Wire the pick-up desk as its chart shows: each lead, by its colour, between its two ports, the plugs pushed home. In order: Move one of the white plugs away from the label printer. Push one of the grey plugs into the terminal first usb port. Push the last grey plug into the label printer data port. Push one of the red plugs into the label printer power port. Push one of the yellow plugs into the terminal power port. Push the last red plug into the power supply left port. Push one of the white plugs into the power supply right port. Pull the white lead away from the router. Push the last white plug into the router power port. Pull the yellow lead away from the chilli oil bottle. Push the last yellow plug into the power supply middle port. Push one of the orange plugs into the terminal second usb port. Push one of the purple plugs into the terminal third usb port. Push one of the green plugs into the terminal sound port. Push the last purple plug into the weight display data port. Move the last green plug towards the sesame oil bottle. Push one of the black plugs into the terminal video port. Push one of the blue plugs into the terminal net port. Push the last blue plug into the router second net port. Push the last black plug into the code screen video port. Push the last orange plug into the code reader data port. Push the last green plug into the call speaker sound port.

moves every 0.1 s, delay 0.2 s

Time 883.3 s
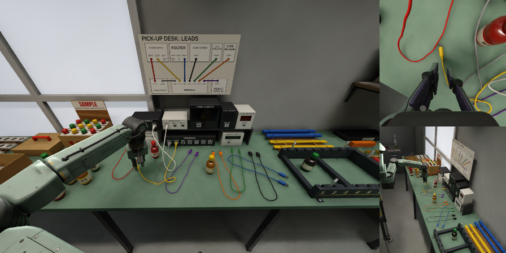C533 R435627359482598510587512548020e415564268 E500533

hold
hold
R494514501500495500500
R489528503500491500500
R491533503500493500500
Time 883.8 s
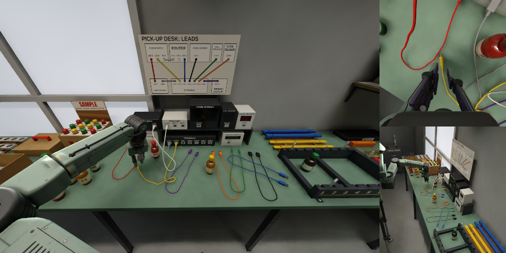C533 R433627363478597512586513549020e416564271 E500533

R496526501500497500500
R499514500e499504499
hold
hold
R500502500500500500481
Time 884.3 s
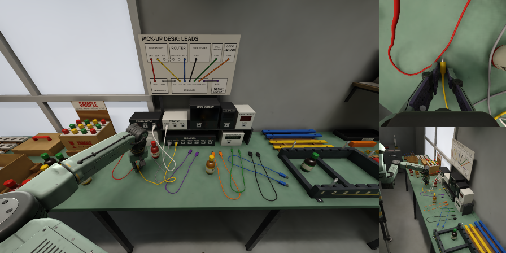C533 R430639364477597510581513557019e415570273 E500533

hold
hold
R499502499
hold
hold
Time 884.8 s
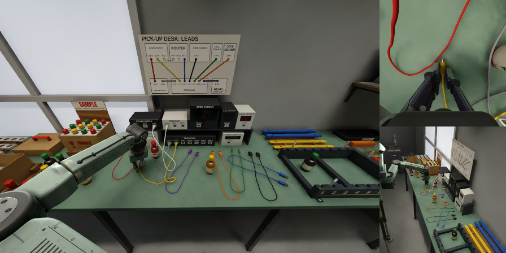C533 R430640364477597510581513557012e415570273 E500533

hold
hold
R500486501
R500470504500503499500
R502459514501509498500
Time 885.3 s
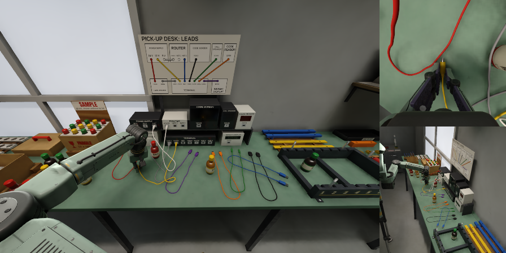C533 R430639364477597510581513557011e415569273 E500533

R502456523502515497500e506484508
R503456530502519496500
R503457532502521496500
R504456534502522496500
R504459534502521496500e513493524
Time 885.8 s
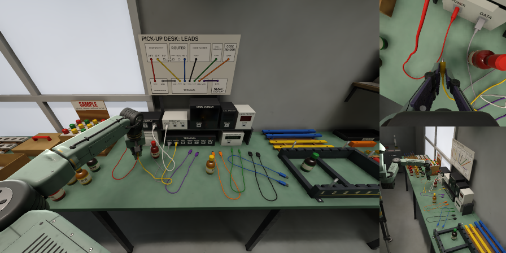C533 R431620372484597516591508540011e417563276 E500533

R504466535502518496500e517491530
R503474537501515497500
R502488534501508499500
R501498529
R500502518
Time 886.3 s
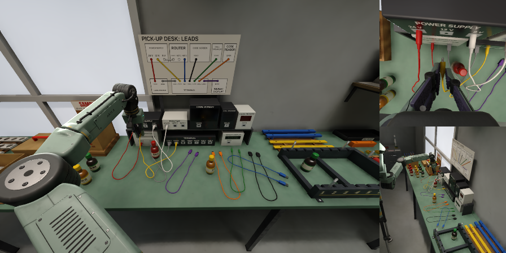C533 R433599393500598521600499504011e428560294 E500533

R499501506501500501500
hold
hold
hold
R500501505
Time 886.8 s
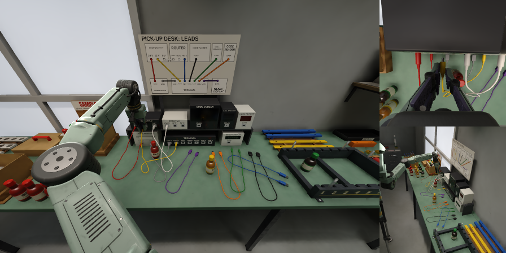C533 R433599399499598522600500503011e431561298 E500533

R499502509500501500500
R500502510
R500501510
R500500510
R500500510
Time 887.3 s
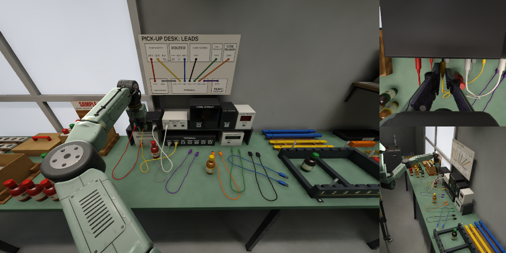C533 R433600402500598521600500502011e434561302 E500533

R500500509
R500500505
R500500502
R500500499
R500500498
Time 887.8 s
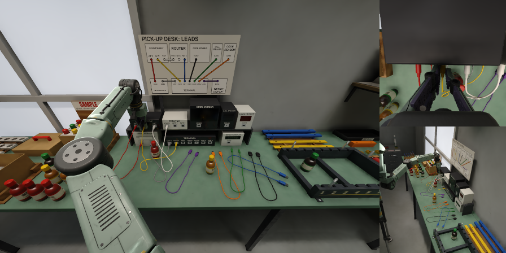C533 R432600404500598520600500502011e435562304 E500533

Re498497497
hold
hold
R500500499499500500514
R500500499499500500512
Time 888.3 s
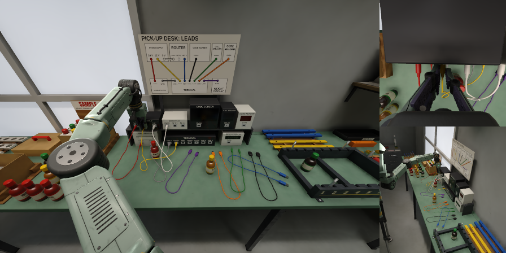C533 R432600404499598522600500503011e434561302 E500533

hold
hold
R500498499
R503488494
R508478490
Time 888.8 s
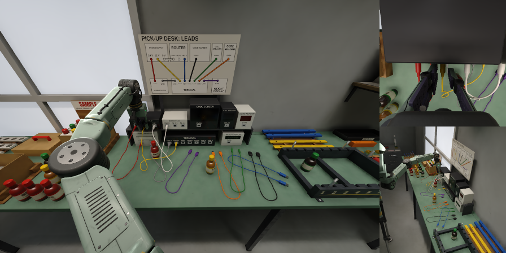C533 R432600404499598521600500502023e435561303 E500533

R524480489
R540487491500499500505e499488493
R548495493500498500500e501490497
R551497494e504493501
R552498494500499499497e506495504
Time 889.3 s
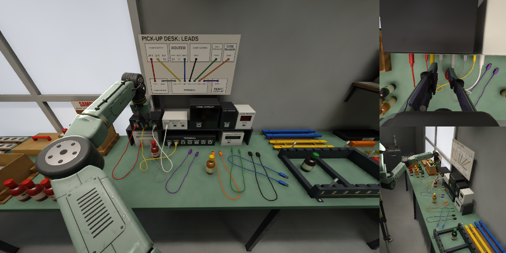C533 R442592399499598522600500503025e433556300 E500533

R551498494500498499500e507496506
R551499494e509495508
R551500494500499500500e512494510
R553500494500499500500e514493511
R551500494e516494513
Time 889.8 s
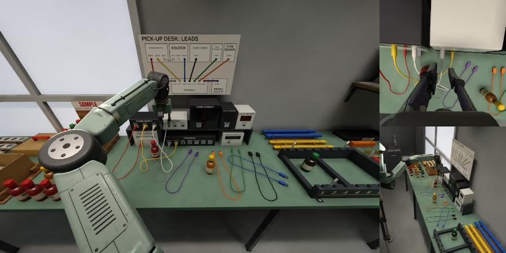C533 R469591396498597522600500506025e437553302 E500533

R550502493500498499500e517495514
R551505493e518497515
R548511494500499500500e517500515
R547518494500499500500e518503516
R542527494e515508515
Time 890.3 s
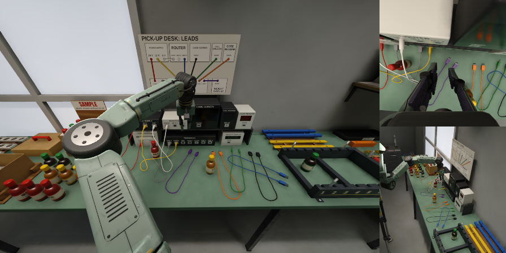C533 R497592393498597522600500509025e445550308 E500533

R538533495500499499500e513511514
R535537495e513513515
R534538495500499500500e514515515
R534539496e516516515
R532538496500499499500e516516514
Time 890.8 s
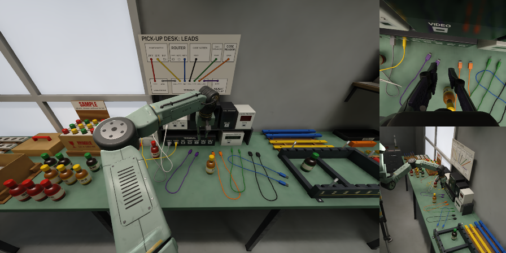C533 R519607390497597522599500511025e453554317 E500533

R529534496500499499500e515513512
R523526496e513511510
R513514498
R504505500
hold
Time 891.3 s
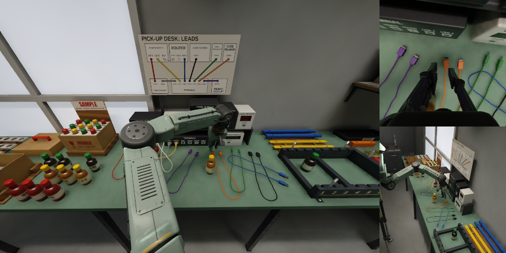C533 R536626388497597522599500513025e463562324 E500533

hold
R501513500500502500500
R502527501500504500500
R502531501
R500525501
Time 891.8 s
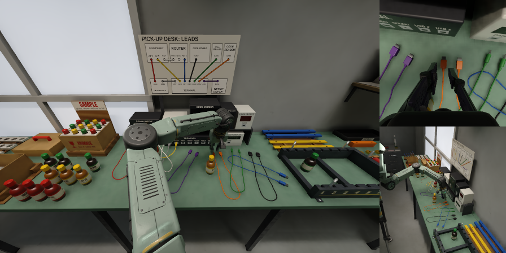C533 R537631388498597522599500511025e463564325 E500533

R500513500501501500500e500505501
Re501497500
R500501500500500500500
R500501500500500500475
hold
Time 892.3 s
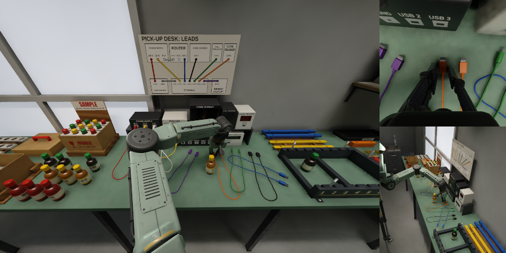C533 R537639388498597523600500508025e463569326 E500533

hold
hold
hold
hold
hold
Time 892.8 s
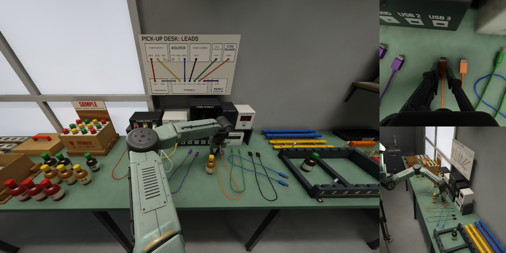C533 R537639388498597523600500508016e463568326 E500533

hold
R498487501
R495475503
R485472508500502500500
R475479513500505500500
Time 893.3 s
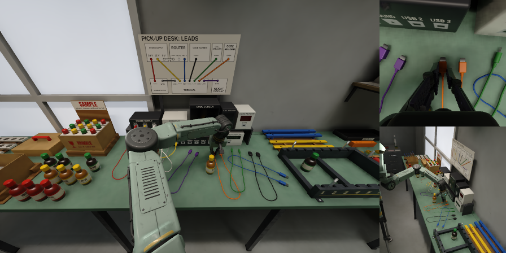C533 R536634389498597523600500508016e462566325 E500533

R471489518500505500500e486497492
R473500521500504500500e490503495
R482510520500503500500e497507500
R492516516
R499511509
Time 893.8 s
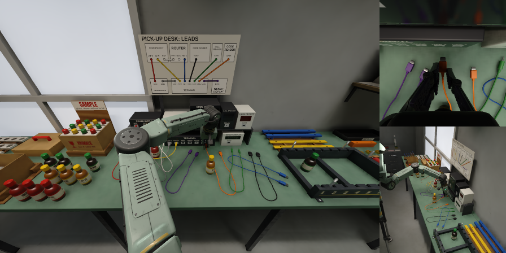C533 R523630398500597523600500501016e457567322 E500533

R500504503
hold
hold
R499500505
R499499509499499500500
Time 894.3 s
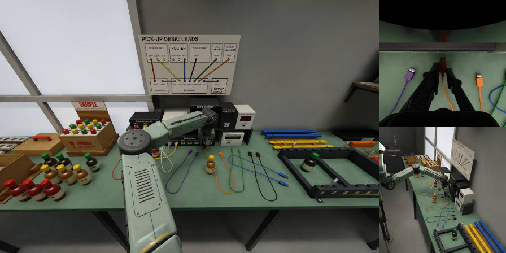C533 R523633400500597523600500501016e458569323 E500533

R499499511
R500499510
R500500510
R499500511
hold
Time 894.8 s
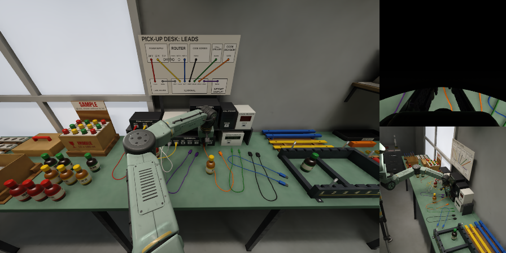C533 R522633404500598521600500501016e461570326 E500533

hold
R499500502
R499500499
hold
hold
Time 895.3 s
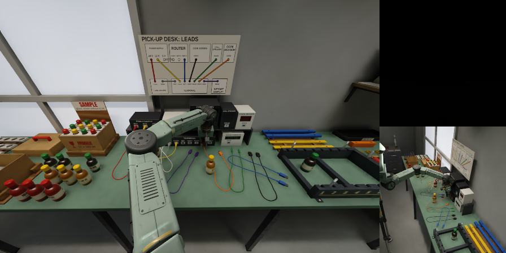C533 R522633405500598521600500501016e462570325 E500533

hold
R499499500500500500515
R499499499500500500512
hold
hold
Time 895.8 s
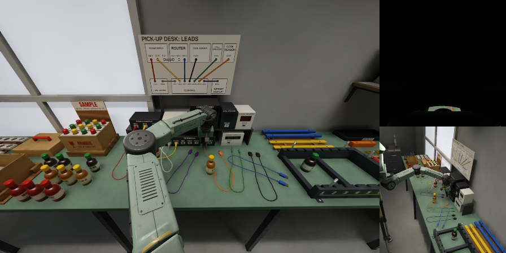C533 R522633405500598522600500501021e461570325 E500533

R500499499
R498489493500502500500
R494479484500506500497e487486491
R483483475500516500500e471488481
R473492469500526500500e459496473
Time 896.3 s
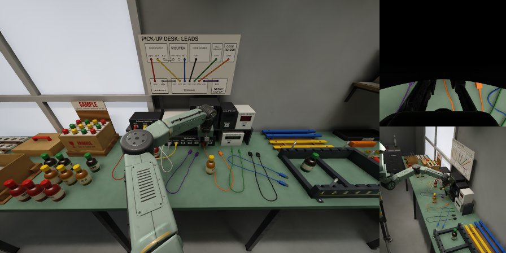C533 R521630402500598522600500499027e459569324 E500533

R469500469500529500500
R474502473500525500500
R484502483500516500500
hold
R500501500499501500500
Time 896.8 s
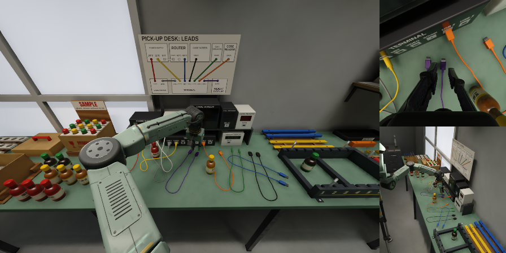C533 R509626388509597521591501459025e441567311 E500533

hold
hold
hold
R501514501
R501527502500501500500e501511503
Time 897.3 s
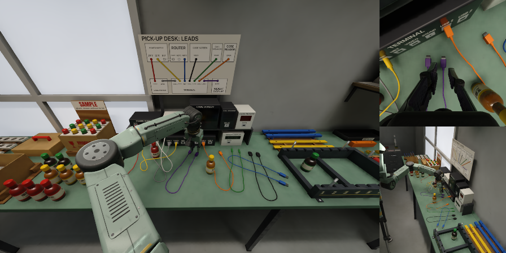C533 R508627387510597521590500457025e439568310 E500533

R502531501
R501525500
R501514500
R500505500
hold
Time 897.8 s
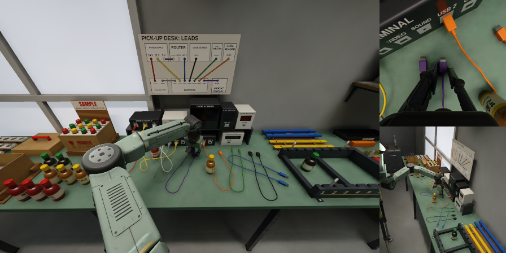C533 R509639388510597520590500456025e440574311 E500533

R500501500500500500475
hold
hold
hold
hold
hold
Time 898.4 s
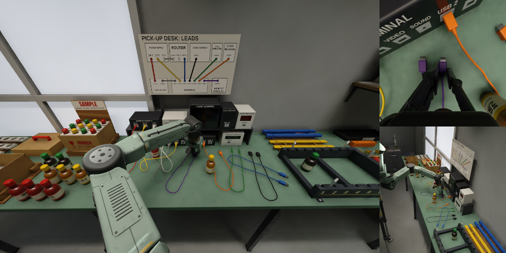C533 R509639388510597520590500456017e440574311 E500533

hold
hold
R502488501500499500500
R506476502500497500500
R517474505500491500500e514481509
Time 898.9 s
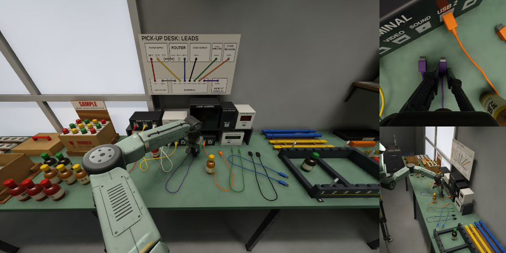C533 R509639388510597521590500456016e440574311 E500533

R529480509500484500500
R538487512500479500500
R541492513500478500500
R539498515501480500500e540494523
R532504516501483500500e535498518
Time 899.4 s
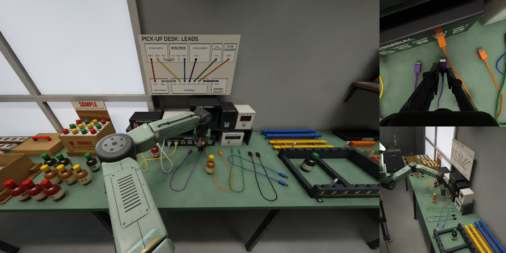C533 R522628392505597522598500480017e454567321 E500533

R521512517501489500500e527506514
R509517515e515509508
R501513510
R499504503501500499500
hold
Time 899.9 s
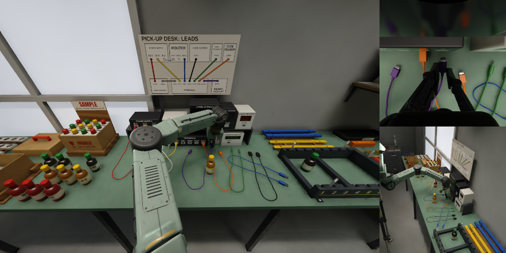C533 R534632399499597523600501501016e466568327 E500533

hold
hold
R500500504496498500500
R500500507492497500500
R500501508493497500500
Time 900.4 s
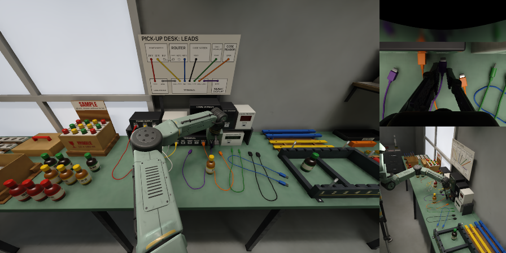C533 R534633400500597523600500501016e467569327 E500533

R499501508498498500500
R499500508503499500500
R500500509506500500500
R499499511507500501500
R499499513506500500500
